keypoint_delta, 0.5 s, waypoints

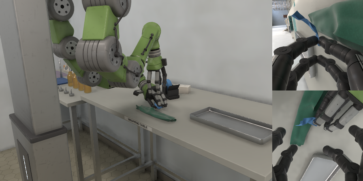R 94 299 1123, 12 99 10, 45 -15 88, 102, tips 18 -59 149, 18 59 150, -18 16 147, -18 -46 154. L 109 399 1149, 46 38 -80, -16 92 35, 0, tips 18 7 148, 18 -6 148, -18 -5 148, -18 5 148. Base. Camera 1321, -1 27 96, 100 4 0

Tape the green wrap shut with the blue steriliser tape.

R493501494532495500464506496t500512500i500497500m500490498r500517500 L501501500501501501499501500t500483491i500525487m500524487r500476487 B500500500
